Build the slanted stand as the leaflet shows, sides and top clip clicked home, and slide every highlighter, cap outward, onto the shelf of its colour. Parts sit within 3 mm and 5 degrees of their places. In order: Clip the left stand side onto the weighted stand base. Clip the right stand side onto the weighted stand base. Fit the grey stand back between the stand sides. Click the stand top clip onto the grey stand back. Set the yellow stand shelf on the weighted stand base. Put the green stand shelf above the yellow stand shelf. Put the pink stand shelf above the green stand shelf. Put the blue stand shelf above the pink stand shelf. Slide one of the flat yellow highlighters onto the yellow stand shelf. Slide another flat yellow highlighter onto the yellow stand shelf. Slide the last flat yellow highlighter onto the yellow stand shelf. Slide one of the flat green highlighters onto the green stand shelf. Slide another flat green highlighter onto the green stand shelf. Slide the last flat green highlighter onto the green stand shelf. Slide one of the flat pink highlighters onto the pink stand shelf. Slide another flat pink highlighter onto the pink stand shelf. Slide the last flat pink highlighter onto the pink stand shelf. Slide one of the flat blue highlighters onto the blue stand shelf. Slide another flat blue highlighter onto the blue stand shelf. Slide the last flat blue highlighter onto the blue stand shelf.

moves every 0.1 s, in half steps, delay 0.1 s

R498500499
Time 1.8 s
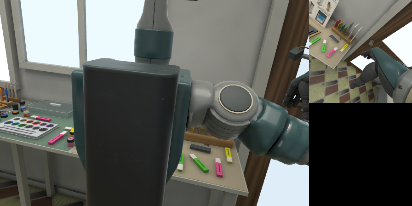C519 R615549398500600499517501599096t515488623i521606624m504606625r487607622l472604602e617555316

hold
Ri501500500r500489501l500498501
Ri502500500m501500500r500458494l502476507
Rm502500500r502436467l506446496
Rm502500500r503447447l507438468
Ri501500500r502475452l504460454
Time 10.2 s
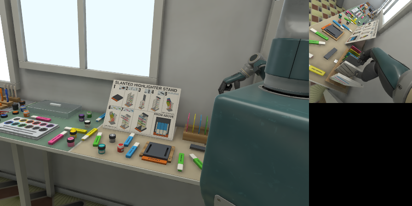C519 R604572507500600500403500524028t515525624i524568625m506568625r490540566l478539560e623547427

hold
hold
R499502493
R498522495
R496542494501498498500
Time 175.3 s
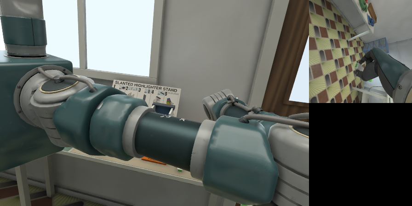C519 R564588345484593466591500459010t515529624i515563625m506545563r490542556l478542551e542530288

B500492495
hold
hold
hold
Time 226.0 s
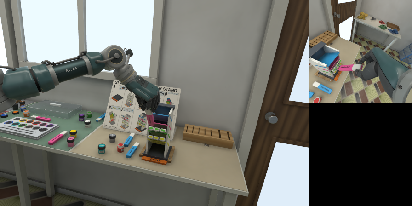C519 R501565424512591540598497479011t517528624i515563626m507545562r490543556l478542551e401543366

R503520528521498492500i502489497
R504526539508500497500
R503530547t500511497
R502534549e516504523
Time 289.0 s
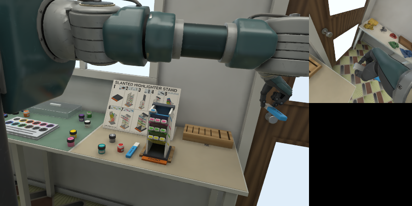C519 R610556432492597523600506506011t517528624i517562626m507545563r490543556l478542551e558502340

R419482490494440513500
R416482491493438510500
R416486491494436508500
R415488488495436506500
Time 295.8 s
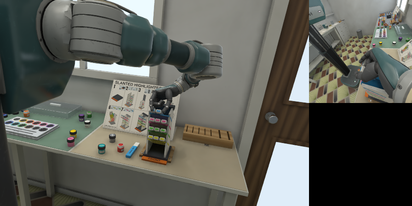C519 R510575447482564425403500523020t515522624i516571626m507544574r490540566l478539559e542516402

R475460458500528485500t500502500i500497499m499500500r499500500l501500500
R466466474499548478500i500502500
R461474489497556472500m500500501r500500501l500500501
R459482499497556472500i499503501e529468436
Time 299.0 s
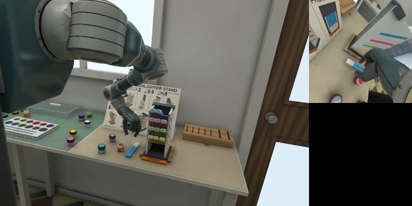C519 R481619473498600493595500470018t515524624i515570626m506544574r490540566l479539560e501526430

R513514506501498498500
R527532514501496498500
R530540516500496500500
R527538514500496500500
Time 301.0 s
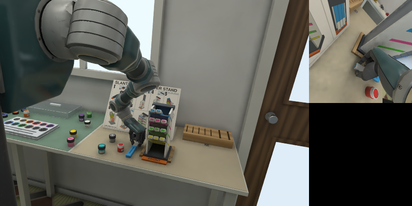C519 R488634477498600493596500473011t515528624i516563625m507544573r490540565l479539558e495537428

Rm500500497r500500497l501501497
Rm500500497
Rm500500497r500500497l500500498
Rm500500497r500500497l500500498
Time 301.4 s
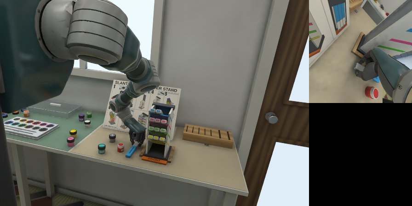C519 R488634477498600493596500473010t515529624i515563625m507544569r490540561l479540555e495537428

Rt502519494i503482494m500500497l500500498
R497488497t502521493i504480492m500500497r500501497l500500498
R497476497i504479492m500500497l500501498
R498454499t502521493m500500497
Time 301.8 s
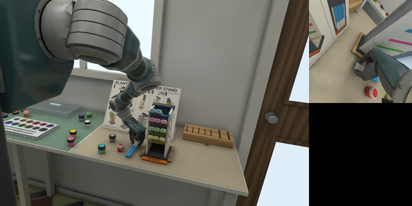C519 R488633477498600493596500473010t515529624i516563625m507544565r491540558l479540553e495536428

R496432498500498500500m500501498r499501499
R489408495504486502500
R479396493506472505500
R465394484509456509500r500502499l500501499
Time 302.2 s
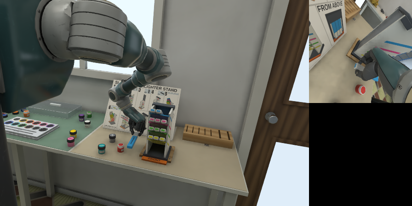C519 R486614477497600496599502484010t515529624i517563625m507545563r490541557l479541552e508522428

R457398474512444512500
R456404465513438515500
R466410458511438516500
R477416453508438517500e575438450
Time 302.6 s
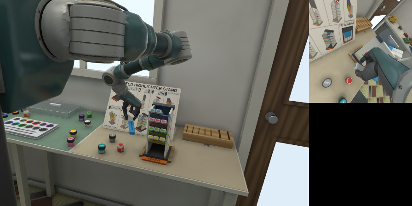C519 R478593470487599502595512528010t515529624i517563625m507545563r490543556l478542551e523507422

R487420450506436516500e576442438
R495424447505434513500e574446428
R503428444503434512500e576454413
R513432442500436509500e577460401
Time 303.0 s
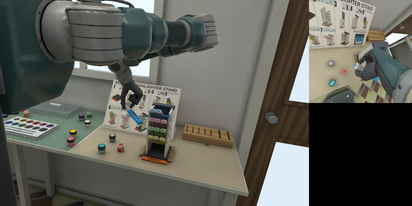C519 R477576459477597497570519569010t515529624i517563625m507545563r490543556l478542551e539495406

R520438441499436506500t503522493e570470393
R524442443500434504500e561478387
R527446444501434503500e555486382
R529454445502434501500e542494387
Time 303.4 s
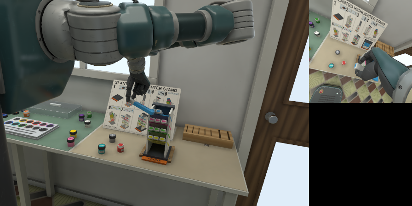C519 R483563447477596486529520594010t516529624i517563625m507545563r490543556l478542551e552490383

R529460445503434499500
R528466447505432498500
R529470450508432497500
R528476451508434497500
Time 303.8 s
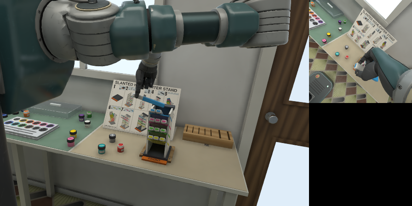C519 R490556435486597481481516597010t516529624i517563625m507545563r490543556l478542551e558492361

R526482452510434498500
R522488455512434499500
R519492458512434499500
R517498462513434499500t504522493
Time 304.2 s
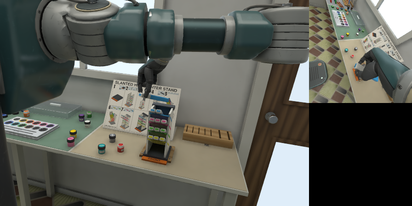C519 R496553426495599484438509578010t516529624i517563625m507545563r490543556l478542551e559498347

R516504463513434501500
R512508464510434502500
R508510468509436504500
R504512476506446505500
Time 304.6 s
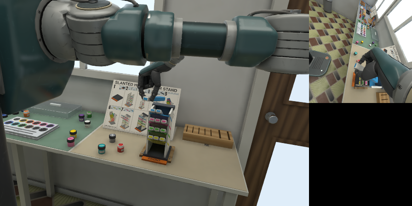C519 R499554419498600491409502541010t517529624i517563625m507545563r490543556l478542551e559501343

R504510482503460503500
R500506489502478501500
R498500495
hold
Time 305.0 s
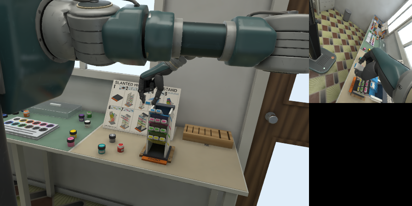C519 R500556417498600493403500523010t517529624i517563625m507545563r490543556l478542551e559501344

hold
hold
R517500510480498504500e500480530
R537498521462498507500e502470564
R545496531454498510500
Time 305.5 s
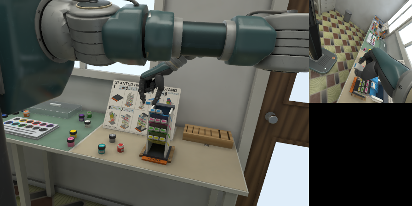C519 R503556417496599483403500522010t517529624i517563625m507545563r490543556l478542551e559497351

R542500528454500510500
R533502524464500508500
R522504519478500505500
R510508517490498502500
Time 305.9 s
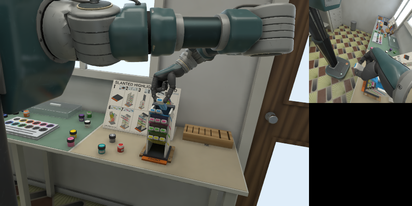C519 R512556423490589455402500522010t517529624i517563625m507545563r490543556l478542551e558495366

R502510516
R495508511499500497500
R492504507
R494506508
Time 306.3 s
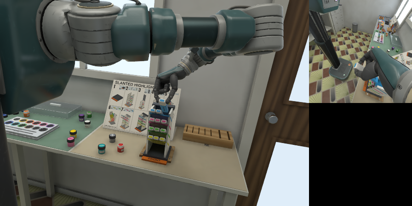C519 R512558426490587452402501522010t517529624i517563625m507545563r490543556l478542551e557495370

R500508511
R499506508
hold
hold
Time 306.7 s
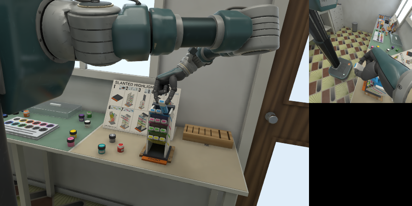C519 R512559428490587452402501522010t517529624i517563625m507545563r490543556l478542551e556495372

R499498497
R500500500
R506510516
R510522531
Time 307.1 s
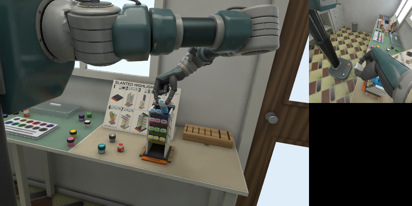C519 R513559428490587452402501522010t517529624i517563625m507545563r490543556l478542551e556495374

R511532540
R510534542e488524541
R508534541t501522493i502480493e486526540
R510532537e484522545
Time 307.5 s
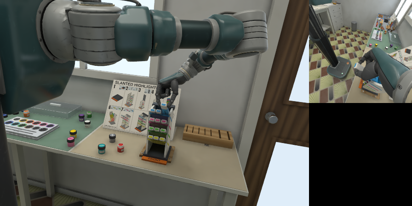C519 R516566437490587452402501522010t517529624i517563625m507545563r490543556l478542551e553499383

R508528532e484516541
R505524528t501516495i502484495e484512535
R502516516t501505499i501494499
Rt501499500i501500500
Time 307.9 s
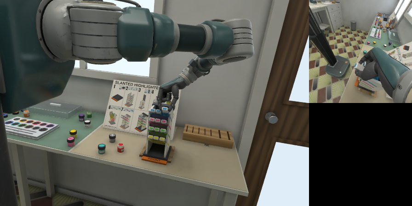C519 R517573445490587452402501521010t516529624i515564626m507545563r490543556l478542551e551502390

R499498497t501498500i501501500
Rt500498500i500501500
Rt501498500i500502500
Rt500495500i500506499m500499502r500499501l500499501
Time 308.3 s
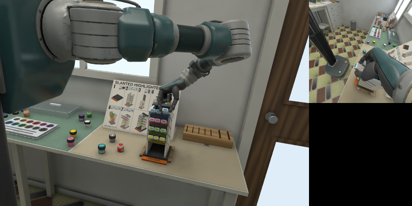C519 R518573445490587452402501521014t516527624i516566626m507545563r490543556l478542551e551502390

Rt499496500i499506499m500499505r500499502
Ri499504499m500498507r500498506l501498505
Ri499501500m500499507r500499504l500499503
Rm499500506r500499507l501498506
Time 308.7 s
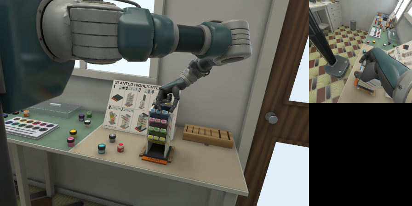C519 R518573445490587452402501522020t516523624i515571625m507543569r490541560l478540554e551502390

hold
Rr500499504l501499504
Rm500500502
Rr500500501
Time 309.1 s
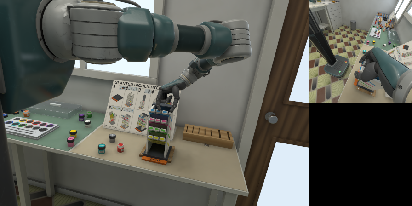C519 R518573445490587452402501522020t516523624i515572625m506543573r490540565l479539559e551502390

R495496496t500497500i500503500
R488482477502500501500t500491500i500508500
R475464458t500487500i500512500
R456450447
R440442447
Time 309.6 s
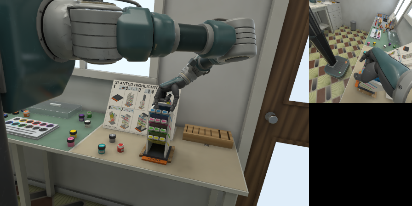C519 R514568439490588453402500522034t515513624i515581625m506543574r490540566l479539559e554499382

R433442450e512476459
R435446454
R448456464
R464470473
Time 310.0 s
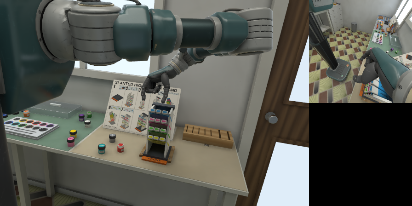C519 R503557430490588453402501521039t515510624i515584625m506543574r490540566l479539559e556495375

R481484485497500501500
R490494493
R495498498
hold
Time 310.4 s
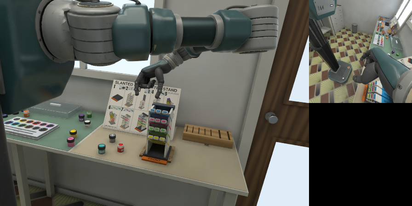C519 R498553426490587452402500522039t515509624i515584625m506543574r490540566l479539559e556494373

hold
hold
hold
hold
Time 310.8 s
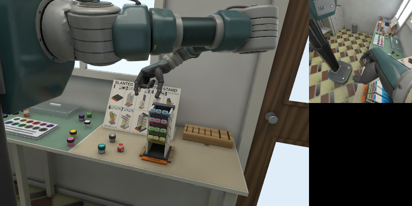C519 R498553426490587452402500522039t515509624i515584625m506543574r490540566l479539559e556494373

hold
hold
hold
hold
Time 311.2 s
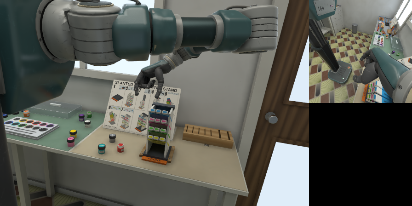C519 R498553426490587452402500522039t515509624i515584625m506543574r490540566l479539559e556494373

done
